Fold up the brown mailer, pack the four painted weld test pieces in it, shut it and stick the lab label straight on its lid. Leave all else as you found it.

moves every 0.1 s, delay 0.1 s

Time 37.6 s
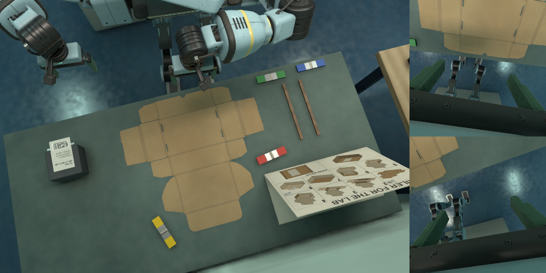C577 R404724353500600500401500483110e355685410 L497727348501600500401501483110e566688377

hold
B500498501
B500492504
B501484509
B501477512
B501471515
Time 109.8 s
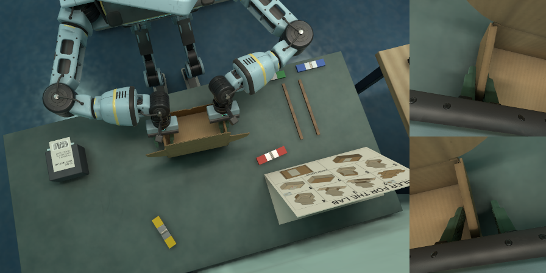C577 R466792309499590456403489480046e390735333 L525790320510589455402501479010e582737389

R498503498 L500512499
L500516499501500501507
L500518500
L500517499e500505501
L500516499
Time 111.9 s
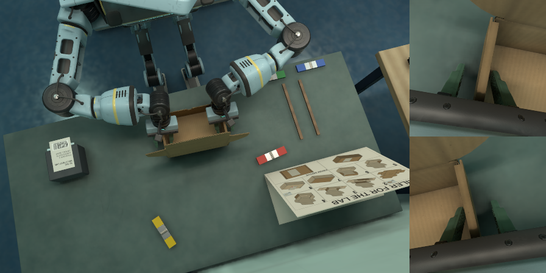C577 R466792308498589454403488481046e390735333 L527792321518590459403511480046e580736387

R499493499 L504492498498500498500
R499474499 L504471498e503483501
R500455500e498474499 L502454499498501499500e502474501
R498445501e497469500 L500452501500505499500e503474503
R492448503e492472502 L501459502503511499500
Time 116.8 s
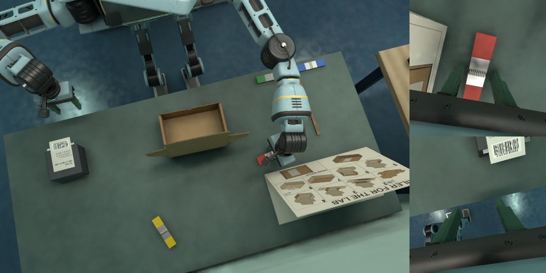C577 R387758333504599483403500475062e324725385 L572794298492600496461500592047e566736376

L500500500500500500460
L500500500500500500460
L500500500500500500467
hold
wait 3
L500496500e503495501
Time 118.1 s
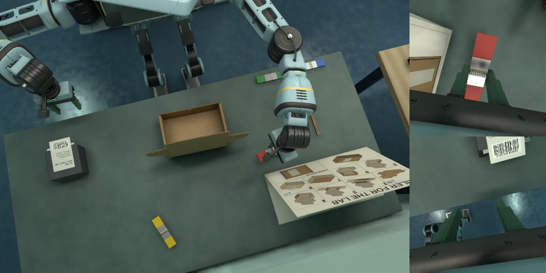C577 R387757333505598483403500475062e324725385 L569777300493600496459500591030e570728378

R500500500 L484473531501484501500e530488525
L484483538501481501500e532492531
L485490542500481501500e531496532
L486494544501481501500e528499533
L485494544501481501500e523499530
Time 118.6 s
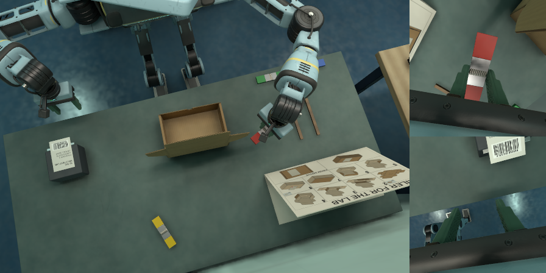C577 R387758333505599483403500475062e324726385 L560766320494600493431501573030e589722396

L478495537501480500500e514497520
L468496527501480500500e505496508
L460499511501481501500e494496492
L456502498501481501500
L455502490500481501500
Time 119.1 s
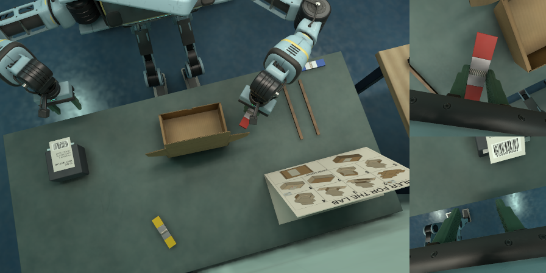C577 R387757333504599483403500475062e324725385 L543765331496600492410500543030e589720397

L455502489500481500500
L455501489500481500500
L454501489500481501500e472496473
L454502489500480501500e469493474
L455502489500480500500
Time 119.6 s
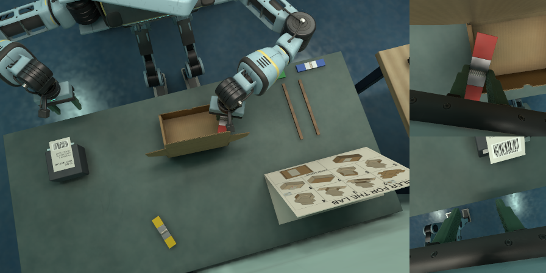C577 R387758333504599483403500475062e324726385 L521766326499600492401500513030e578719385

L455501489500481500500
L456503490500482500500
L454501489500486500500
L451501489500492501500e457497480
L448502488e454499482
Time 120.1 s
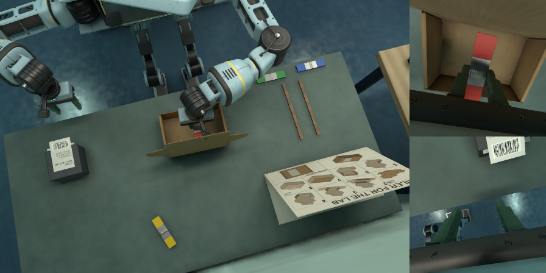C577 R387758333504599483403500475062e324725385 L493768319502600492402500481030e553718370

L450502488499499500500e453500485
L467500492e469499492
L488499497
L500499500
hold
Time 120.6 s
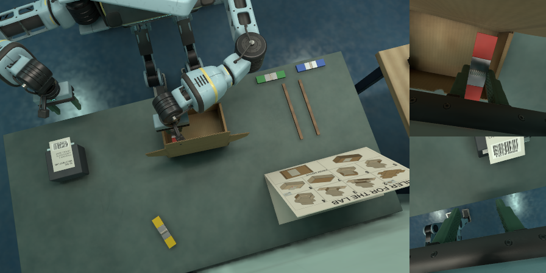C577 R387758333504599483403500475062e324726385 L479768316502600491402500480030e540718367

L500501500
L499518500
L500538500
L500546501
L500542500e500521499
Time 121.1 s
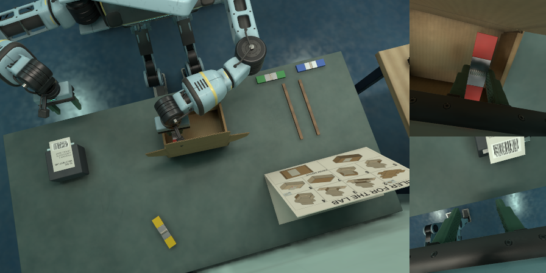C577 R387758333504599483403500475062e324726385 L479782316502600491402500480030e540726366

L500531500e500514500
L500521500e498510499
L500511501
L500506501
L500503500
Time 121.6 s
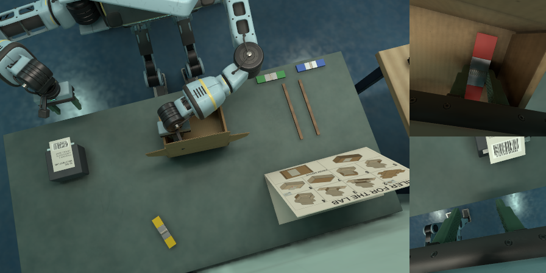C577 R387758333504599483403500475062e324726385 L479793316502600491402500480030e540731366

L500502500500500500510
L500500500500500500507
hold
hold
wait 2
L500497500
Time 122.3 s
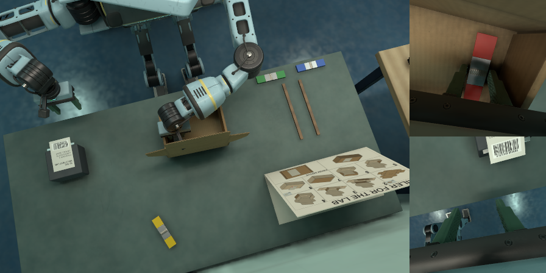C577 R387758333504599483403500475062e324726385 L479793316502600491402500480037e540731366

L500479500
L500457500
L501446500e502470502
L503447502e501470502
L515457509500504500500e516477506
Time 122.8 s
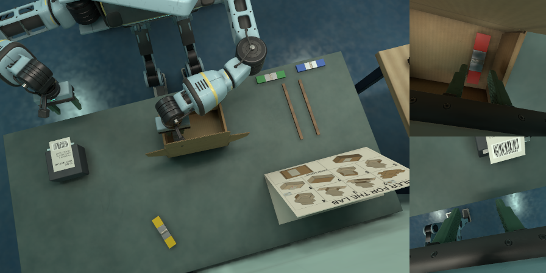C577 R387757333505598483403500475062e324725385 L479775316502600491402500480037e541723366

L529470517500508500500e533485511
L541484524500512500500e546491516
L545495527500515500500
L547501529501517500500
L547501529501517499503
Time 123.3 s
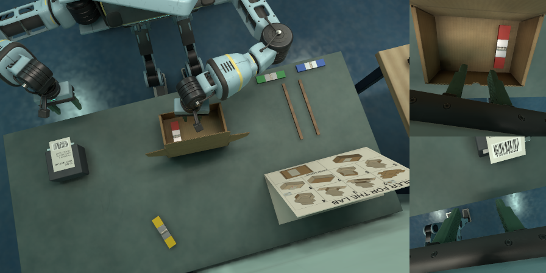C577 R387758333505599483403500475062e324726385 L497764327500600490400500500037e559716373

L547501529500517499500
L546501529500517500505e544504535
L547502529501517500500e541503538
L547501529501518500504
L546501529500517500500
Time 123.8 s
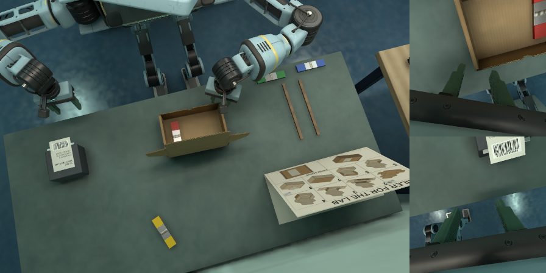C577 R387758333505598483403500475062e324725385 L525764344497600492406500534048e587719395

L547501529500517499505
L547501529500517499500
L546501529501517500504e524504549
L546501529501517499500e521503551
L547500528500517499505e516504550
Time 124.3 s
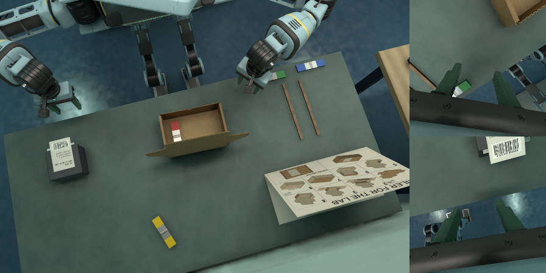C577 R387758333505599483403500475062e324725385 L550765359494600493422500562057e602723421

L547500528500517499500e513505551
L546500528500517500500
L546501529500517500500
L547501529500517499500
L547500529500517499500
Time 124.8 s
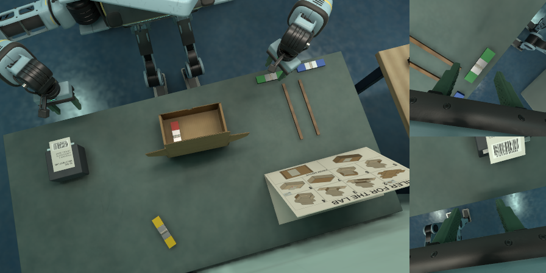C577 R387757333505598483403500475062e324726385 L575765375492600495445500583062e607726448

L547500528501517499500
L547502528501517499500
L547503527500517499500
L548511522500513500500
L547519515500509500500
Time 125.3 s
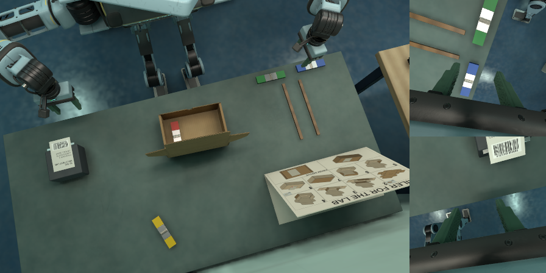C577 R387757333505598483403500475062e324726385 L601767389491600497471500596062e605727466

L546527508500505499500
L543530504
L528521502
hold
L501501499
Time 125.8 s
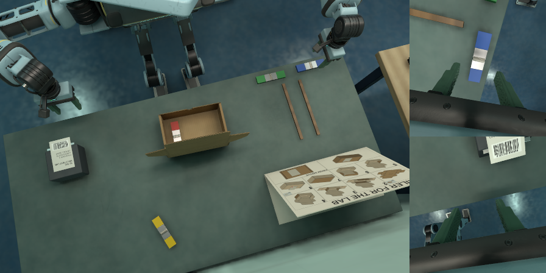C577 R387757333504599483403500475062e324726385 L618778392491600498475500597062e605728467

hold
L499502499500500500491
L497516501
L495533502500500500493
L496535503
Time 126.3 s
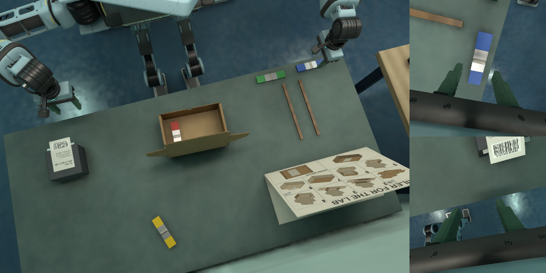C577 R387758333504599483403500475062e324726385 L617785392492600498475500597047e605728468

L498526501
L499517500
L500510500
L500505500
L500502500
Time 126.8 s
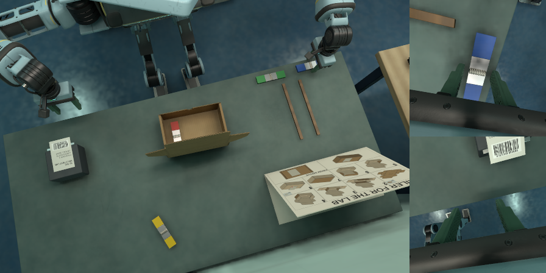C577 R387758333504599483403500475062e324726385 L616794392492600498475500597047e605728468

hold
L500500500500500500460
L500500500500500500460
L500500500500500500461
hold
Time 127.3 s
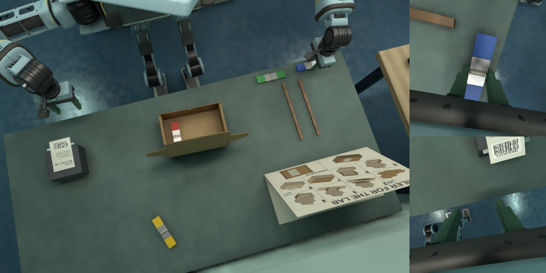C577 R387758333504599483403500475062e324726385 L616794392492600498475500597030e605728468

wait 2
L500498500
L498480500
L494459500
L484450499
L475454499500499500500
L469461497500493500500
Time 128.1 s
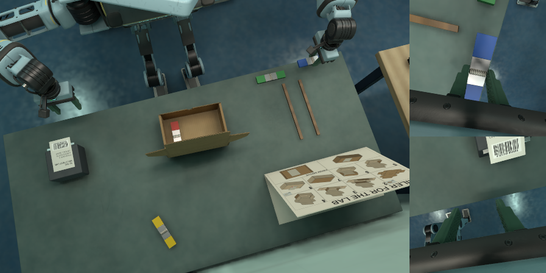C577 R387757333504599483403500475062e324726385 L613780392492600498475500597030e604727469

L466469494500486501500
L463478487500483501500
L462487481500482501500
L462494476500481501500
Re500501500 L463499474501481501500e505498469
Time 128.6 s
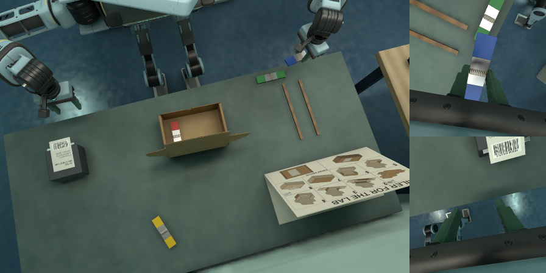C577 R387758333504599483403500475062e324726385 L593766386493600495450500587030e606727461

L463500473500482500500
L462500472500481500500
L462501473500481501500
L463500473500481501500
L463500474500482500500
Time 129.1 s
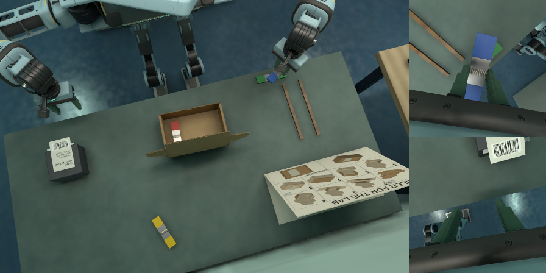C577 R387758333504599483403500475062e324726385 L573766371495600493423500564030e607725441

L463501473500482500500
L464501473500481501500
L464500474500481501500e490494459
L463500474500482500500e487494458
L463500474499482500500e483495457
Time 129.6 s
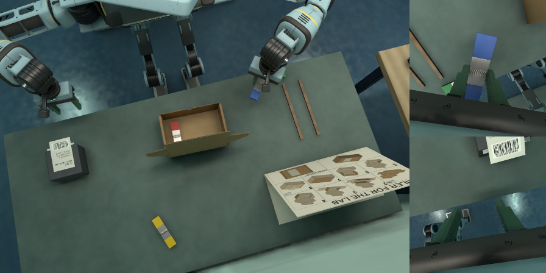C577 R387758333504599483403500475062e324726385 L553767357497600492406500534030e601723418

L463500473500481501500e480496457
Re500498500 L464500473500481501500e479495458
L463500474500481500500e475495460
L463501474500482500500e473495462
L464501474500482500500
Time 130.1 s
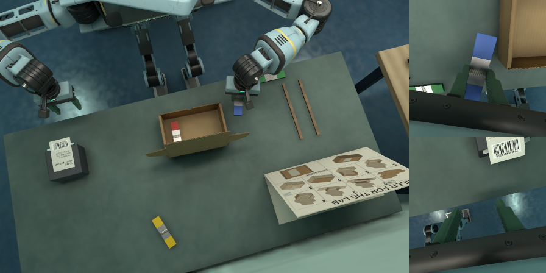C577 R387757333504598483403500475062e324725385 L533767343500600492400500500030e588721396

L463500473499483500500
L461499472499489500500
L458501471
L457501469
L459501471e459497474
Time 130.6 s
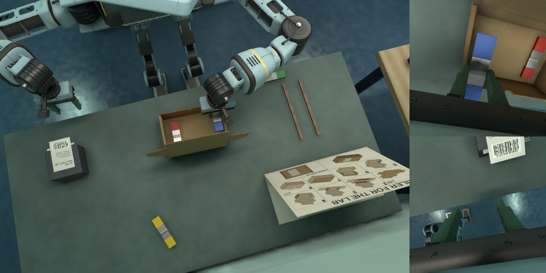C577 R387758333504599483403500475062e324726385 L511768327502600492402501480030e568721377

L473500481
hold
hold
L501499501500500501500
L500501500
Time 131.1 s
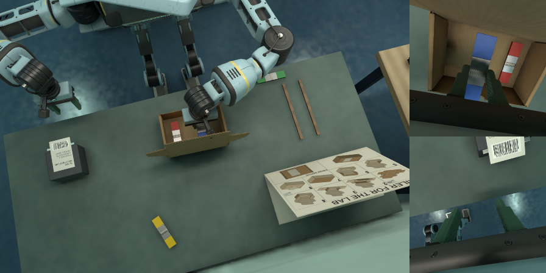C577 R387758333504599483403500475062e324726385 L502768321502600491402501480030e561720374

L500518500
L501537500
L501546501
L500543500
L499531500e501514501
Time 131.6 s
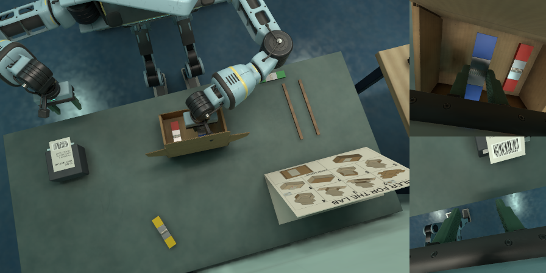C577 R387758333504599483403500475062e324726385 L503784321502600492402500480030e562730373

L500520500e501507501
L500511500
L500507500
L500503500
L500501500500500500510
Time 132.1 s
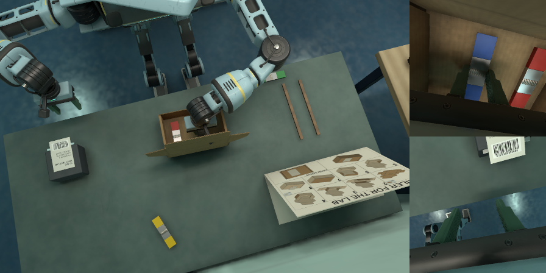C577 R387758333504599483403500475062e324726385 L503793321502600491402500480030e561733373

L500501501500500500507
hold
hold
hold
L500499500
L500496500
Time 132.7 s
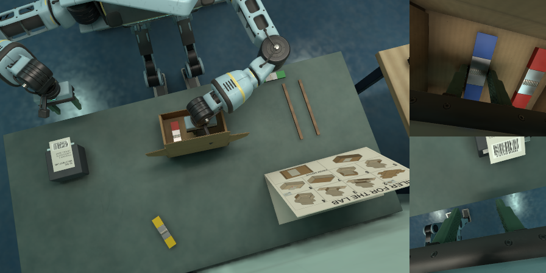C577 R387758333505599483403500475062e324726385 L503793321502600491402500480037e561733373

L500479500
L500460500
L500451500500502500500e500473500
L501452501500505500500
L506458505500510500500
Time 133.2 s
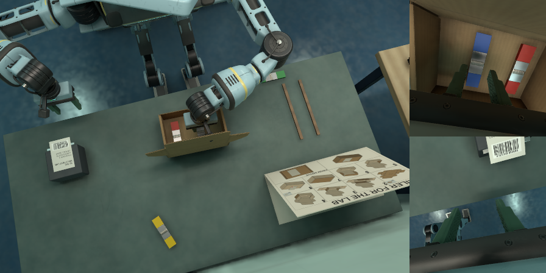C577 R387758333504599483403500475062e324726385 L503776321502600491402500482037e562723374

L511467511500515500500
L518480519500518500500
L524491524500519500503
L527498527500518500500e532501523
L527500528500518499503e531501525
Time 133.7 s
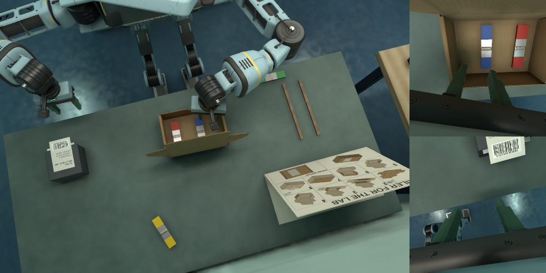C577 R387758333505598483403500475062e324726385 L510764328499600491400500508040e571720380

L527501528500518499500e529501526
L527501527501518500505
L527502528501518500500
L527500528500518500505
L527500528500518500500
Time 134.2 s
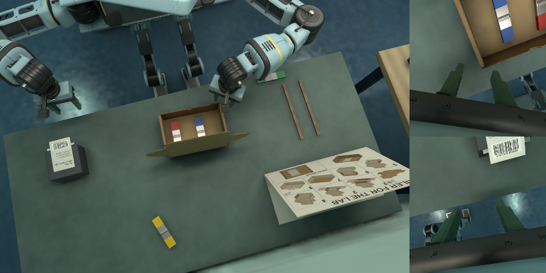C577 R387758333505599483403500475062e324725385 L526764345496600492410500544053e590722397

L528501528500518500505
L528501528500518499500
L527501527500518499504
L527501527501518500500e516502536
L527501528501518500500e515501539
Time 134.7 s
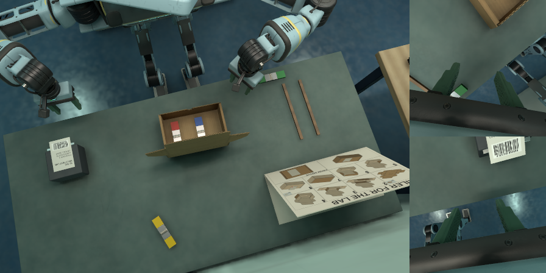C577 R387758333505598483403500475062e324726385 L541765360494600493430501572062e601724417

L527500528500518499500e513500540
L528500528500518499500
L529504526500518500500
L530507523500518500500
L531512518501517500500
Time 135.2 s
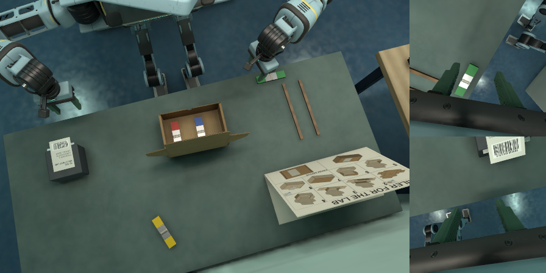C577 R387758333505598483403500475062e324726385 L554766373492600495455500589062e606725434

L533518511501516499500
L536525506500510499500
L537527503
L526519502500501500500
L510507501
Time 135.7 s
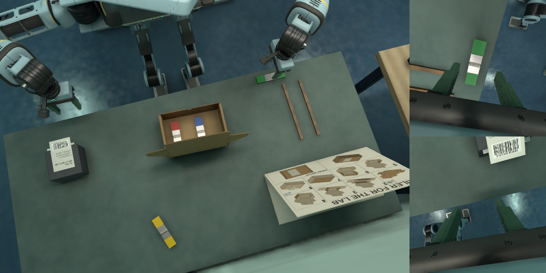C577 R387758333505599483403500475062e324726385 L574777379491600498475500597062e607729452

hold
hold
hold
L500500499
L499508499500500500490
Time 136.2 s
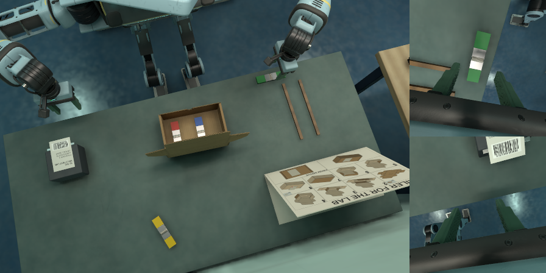C577 R387758333504599483403500475062e324726385 L575778379492600498476500597062e607729452

L497526500
L496535500500500500487
L498531500
L500521500
L500513500
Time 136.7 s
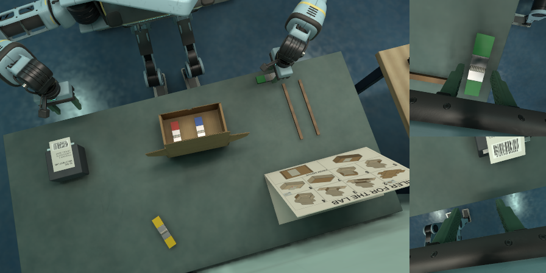C577 R387758333505599483403500475062e324726385 L574792379492600498476500597047e607731451

L500507500
L500504500
hold
hold
L500499500500500500460
